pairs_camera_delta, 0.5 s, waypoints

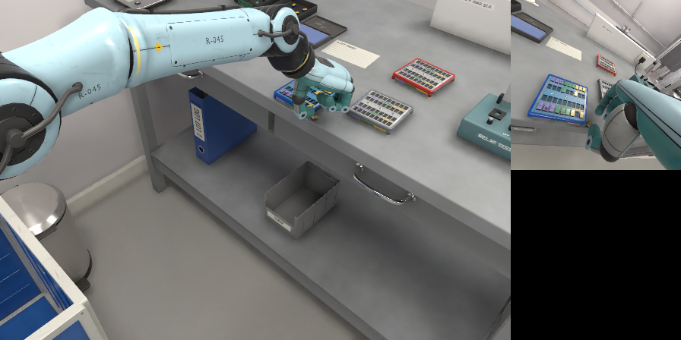R 131 -116 935, 2 68 73, 90 -33 28, 10, tips 21 36 128, 21 76 130, 7 51 88, -12 48 79, -26 47 71. Camera 594, 0 -71 -70

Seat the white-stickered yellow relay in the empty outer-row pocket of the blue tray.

position x=-3 y=+11 z=+10 rotation rx=-1.7 ry=+9.7 rz=+10.0 grip=-1 thumb thumb_x=+0 thumb_y=+1 thumb_z=+0 index index_x=+0 index_y=+0 index_z=+0 middle middle_x=+0 middle_y=+0 middle_z=+0 ring ring_x=+0 ring_y=+0 ring_z=+0 little little_x=+1 little_y=+0 little_z=+0
